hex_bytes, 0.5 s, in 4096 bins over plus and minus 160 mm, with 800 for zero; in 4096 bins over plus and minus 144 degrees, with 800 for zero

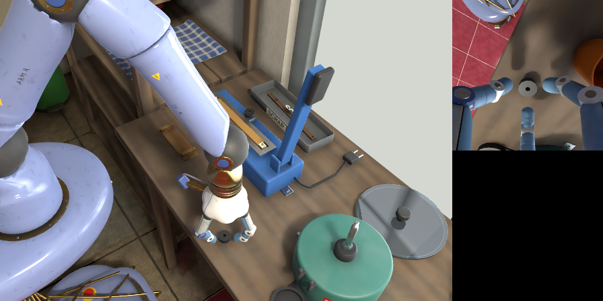R -2 728 459, -1 100 1, 83 0 56, 43, tips 0 -30 147, 26 15 146, -25 15 146. Base. Camera 1562, 0 73 69, 100 0 0

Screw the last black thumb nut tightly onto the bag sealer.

80C7F78BE800800800C4F8008617FA7B47CF80685D7CA7FF800800800
